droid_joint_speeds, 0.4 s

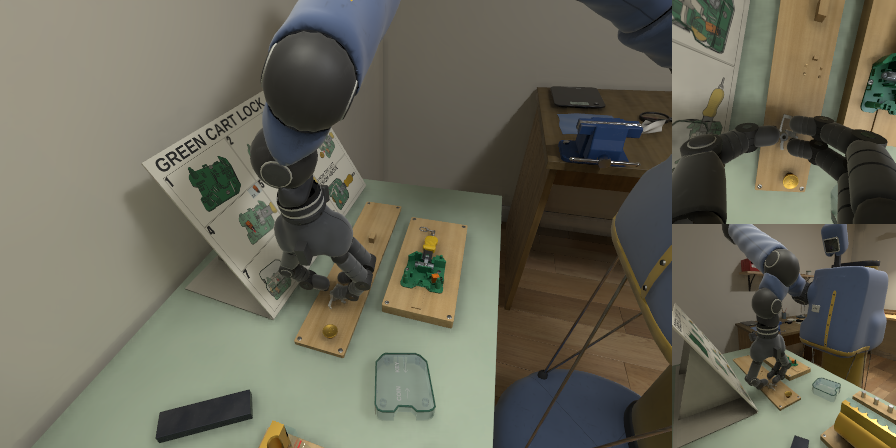R joints 121 -4 -117 98 -65 34 5, 646 169 26, -9 -14 -99, -99 -4 10, 9, tips 0 -17 159, 15 16 160, -15 15 160. Torso joints 530. Camera 487 543 475, 28 -74 -62, -95 -30 -8

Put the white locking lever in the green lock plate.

[0.00, 0.00, 0.00, 0.00, 0.00, 0.00, 0.00, 1.00, 0.000, 0.012, -0.002, 0.000, -0.012, 0.000, 0.000, -0.012, 0.001, 0.000]
